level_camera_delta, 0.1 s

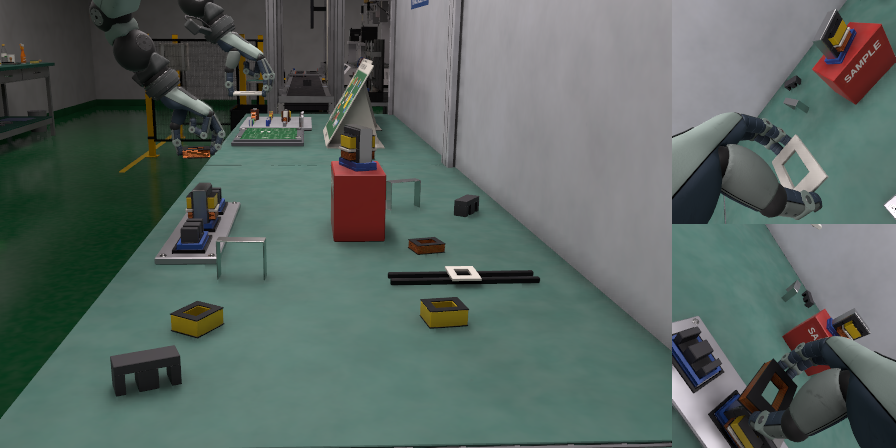R -255 195 1255, 0 100 0, 97 -1 22, 44, tips 13 10 104, 20 67 105, 5 67 105, -8 36 47. L -175 99 1399, 1 100 1, -100 1 -5, 53, tips 13 -6 105, 20 -71 106, 5 -71 105, -9 -36 48. Base. Camera 342, 0 26 97, 100 -1 0

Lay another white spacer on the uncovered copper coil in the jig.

R504504510499500501485t502524495i499488498m500488497r500500500 L504507511499500501485t500494500i500501500m500504499r500500500 B524519497
